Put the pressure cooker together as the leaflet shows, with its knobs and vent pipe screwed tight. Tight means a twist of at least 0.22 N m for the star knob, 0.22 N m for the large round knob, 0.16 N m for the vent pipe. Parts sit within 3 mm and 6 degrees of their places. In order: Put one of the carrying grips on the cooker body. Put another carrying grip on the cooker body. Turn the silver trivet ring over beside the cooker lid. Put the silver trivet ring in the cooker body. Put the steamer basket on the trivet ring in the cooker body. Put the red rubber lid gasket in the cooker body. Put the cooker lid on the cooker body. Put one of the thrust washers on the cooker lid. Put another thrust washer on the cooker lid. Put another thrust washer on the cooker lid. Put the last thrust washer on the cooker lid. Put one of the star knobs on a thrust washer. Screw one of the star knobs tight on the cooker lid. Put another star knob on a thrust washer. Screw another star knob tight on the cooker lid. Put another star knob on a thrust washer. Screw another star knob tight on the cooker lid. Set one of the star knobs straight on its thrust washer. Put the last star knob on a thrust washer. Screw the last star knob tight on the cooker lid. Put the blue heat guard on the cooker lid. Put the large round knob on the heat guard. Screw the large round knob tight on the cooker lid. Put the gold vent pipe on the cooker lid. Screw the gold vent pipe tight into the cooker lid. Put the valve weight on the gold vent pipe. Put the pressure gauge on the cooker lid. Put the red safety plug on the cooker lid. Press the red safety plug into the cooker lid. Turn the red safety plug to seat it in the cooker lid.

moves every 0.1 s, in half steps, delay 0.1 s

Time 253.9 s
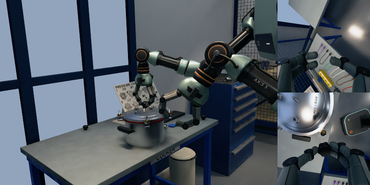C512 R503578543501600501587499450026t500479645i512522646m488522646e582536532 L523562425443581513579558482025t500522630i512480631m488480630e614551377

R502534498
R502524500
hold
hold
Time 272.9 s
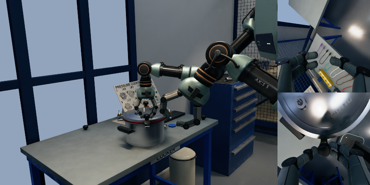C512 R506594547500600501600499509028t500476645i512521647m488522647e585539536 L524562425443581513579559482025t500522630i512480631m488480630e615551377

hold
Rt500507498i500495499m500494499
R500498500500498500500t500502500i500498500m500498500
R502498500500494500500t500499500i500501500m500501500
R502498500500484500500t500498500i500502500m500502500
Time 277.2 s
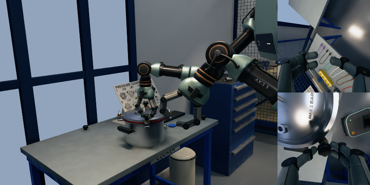C512 R505594548501600501584499446030t500476645i512523647m488524647e585539536 L524562425443581513579559482025t500522630i512480631m488480630e615551377

R504500500500616500500t500504498i500495498m500495498
R506498501500620500500t500508497i500491498m500492498
R506498501500620500500t500506498i500494498m500495499
R504498500500622500500i500494499
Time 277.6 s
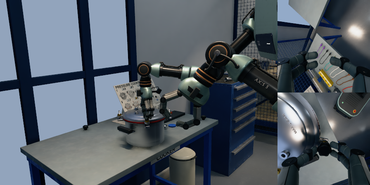C512 R506594549501600500525499403028t500477645i512523646m488522646e585539536 L524562425443581513579559482025t500522630i512480631m488480630e615551377

R504498500500620500500t500507498m500496499
R504498500500622500500t500508498i500494499m500495499
R504498498500620500500t500509497i500493498
R504496498500618500500
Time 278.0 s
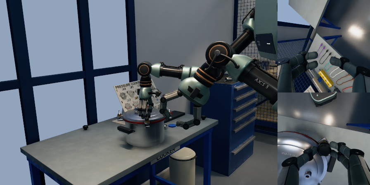C512 R507594549501600499441499419028t500477645i512522646m488522646e586539536 L524562425443581513579559482025t500522630i512480631m488480630e615551377

R502496498500622500500t500509497i500492498m500494499
R502498498500618500500
R502496498502620500500
R502498498502620500500
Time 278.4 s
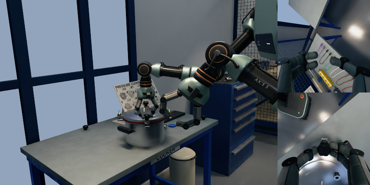C512 R508594549500600499400500492027t500477645i512522646m488522646e586539536 L524562425443581513579559482025t500522630i512480631m488480630e615551377

R500498498500618500500
R500496498500620502500
R500496498500622502500
R498498500500622500500
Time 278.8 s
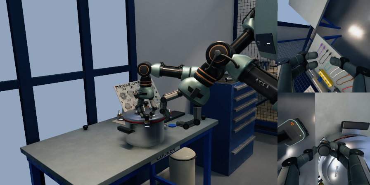C512 R508594548499600500429499571027t500477645i512522646m488522647e585539535 L524562425443581513579559482025t500522630i512480631m488480630e615551377

R498498500500620500500
R500498500500620500500
R500498500500622502500
R498498502500620502500
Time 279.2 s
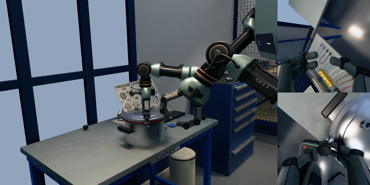C512 R507594547500600501509499600027t500477645i512522646m488522647e585539535 L524562425443581513579559482025t500522630i512480631m488480630e615551377

R500498502500620500500
R500498502500622500500
R500498502500622500500
R500498502500612500500
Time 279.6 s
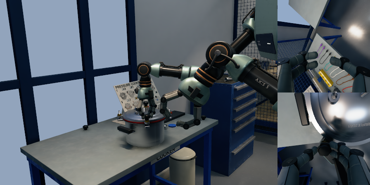C512 R506594546500600501582499557027t500477645i512522647m488522647e585539536 L524562425443581513579559482025t500522630i512480631m488480630e615551377

R500498502500570500500
R502498502500528502500
hold
hold
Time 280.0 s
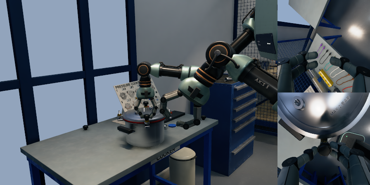C512 R506594547501600501600499507027t500478645i512522647m488522647e585539536 L524562425443581513579559482025t500522630i512480631m488480630e615551377

Rt500506498i500494498m500495498
R502498500500498500500t500502500i500498500m500498500
R502498500500494500500t500499500i500501500m500501500
R502498500500484500500t500498500i500502500m500502500
R502498500500446500500t500497500i500503500m500503500
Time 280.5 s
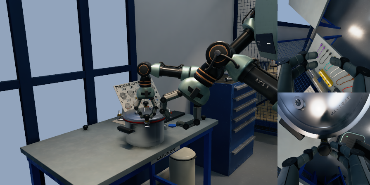C512 R506594547501600501600499509029t500477645i512523647m488523647e585539536 L524562425443581513579559482025t500522630i512480631m488480630e615551377

R502498498500406500500t500496500i500504500m500504500
R504498498500384500500t500496500m500505500
R504498498500382500500t500497500
R504498498500378500500t500498500m500502500
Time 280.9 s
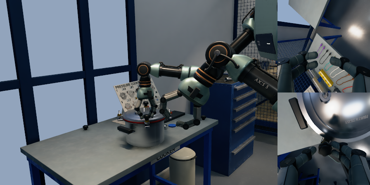C512 R506594546500600501579499562037t500473645i512527647m488527647e585539536 L524562425443581513579559482025t500522630i512480631m488480630e615551377

R504498500500378500500
R506498501500382502500
R506498501500384500500
R504498500500384500500
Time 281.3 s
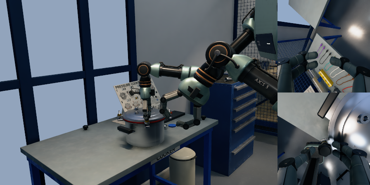C512 R507594546499600501504499600041t500471645i512528647m488529647e585539535 L524562425443581513579559482025t500522630i512480631m488480630e615551377

R504498502500386500500
R504498502500384500500
R504498502500384500500
R502498502498386500500
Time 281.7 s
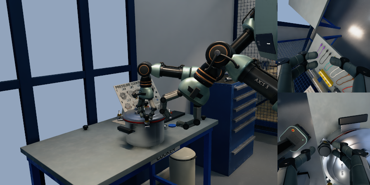C512 R508594547499600500428499569041t500471645i512528647m488529647e586539535 L524562425443581513579559482025t500522630i512480631m488480630e615551377

R504498502500388500500
R502498504500386500500
R502498502500386500500
R502498502500384500500
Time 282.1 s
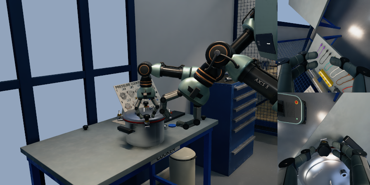C512 R508594548500600499400499494041t500471645i512528647m488529647e586540535 L524562425443581513579559482025t500522630i512480631m488480630e615551377

R504498502500382500500
R502498502500386500500
R502498502500388500500
R502498502500384500500
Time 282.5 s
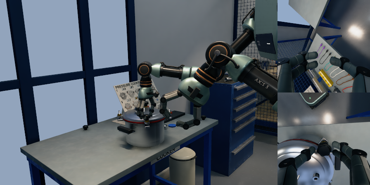C512 R507594549500600499438499422041t500471645i512528647m488529647e586540536 L524562425443581513579559482025t500522630i512480631m488480630e615551377

R502498502500384500500
R500498502500398500500
R502498500500442500500
R504498500500480500500
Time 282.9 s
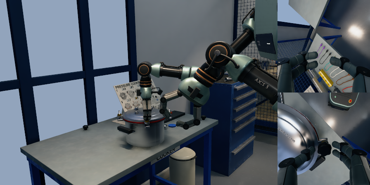C512 R506594549501600500514499401041t500471645i512528647m488529647e585539536 L524562425443581513579559482025t500522630i512480631m488480630e615551377

hold
hold
R502498500500502500500t500504501i500494500m500494500
hold
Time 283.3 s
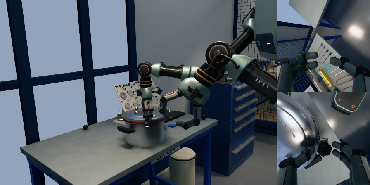C512 R506594549501600500522499402040t500471645i512528647m488529647e586539536 L524562425443581513579559482025t500522630i512480631m488480630e615551377

R502498500500506500500t500505500i500494500m500494500
R504498500500514500500t500506500i500494500m500494500
R504498500500548500500t500506500i500499500m500494500
R504498502500586500500t500501499i500498499m500498499
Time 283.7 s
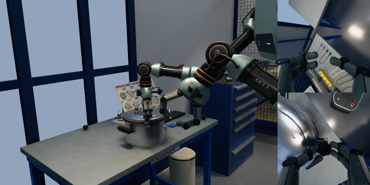C512 R506594549501600500514499401029t500476646i512522647m488522647e585539536 L524562425443581513579559482025t500522630i512480631m488480630e615551377

R504498502500604500500t500508497i500493498m500494498
R504500500500608500500t500515494i500487496m500489496
R504498500500608500500
R504498500500608502500m500489496
